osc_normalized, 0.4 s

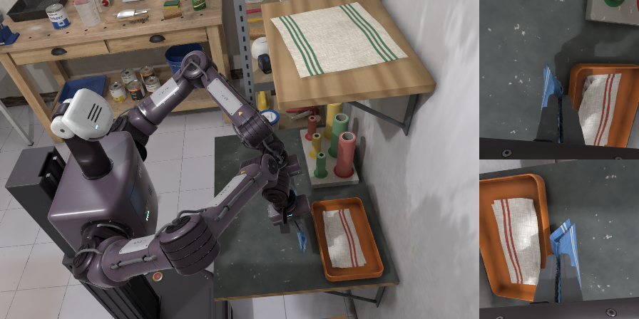R 567 -66 155, 28 0 -96, -96 1 -28, 3. L 565 94 150, 28 0 -96, 96 -2 28, 2. Base. Camera 472 -677 1114, -5 69 -72, 99 -5 -12

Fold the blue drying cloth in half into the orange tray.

[0.305, -0.134, -0.028, 0.011, -0.114, 0.000, 1.00, 0.331, -0.131, -0.022, -0.005, -0.111, 0.001, 1.00, 0.000, 0.000, 0.000]
